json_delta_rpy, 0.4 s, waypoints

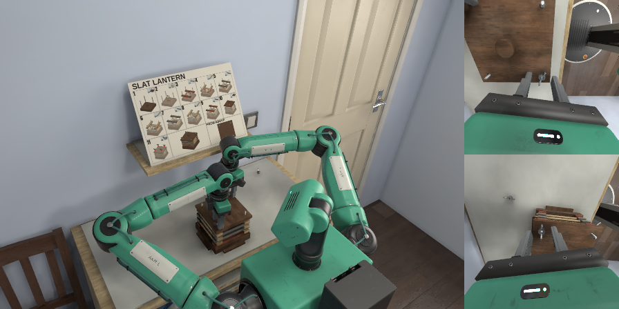R 544 -55 162, 0 0 -100, -96 -29 0, 40. L 425 63 163, 0 0 -100, -98 17 0, 41. Base. Camera -385 572 1139, 67 -46 -58, -54 -84 4

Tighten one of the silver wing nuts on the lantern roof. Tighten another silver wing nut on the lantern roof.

{"right": {"position": {"x": -0.6, "y": -0.5, "z": 0.0}, "rotation": {"roll": 0.1, "pitch": 0.0, "yaw": 55.0}, "grip": 0.37}, "left": {"position": {"x": -0.7, "y": -0.2, "z": 0.1}, "rotation": {"roll": 0.1, "pitch": 0.1, "yaw": 54.8}}}
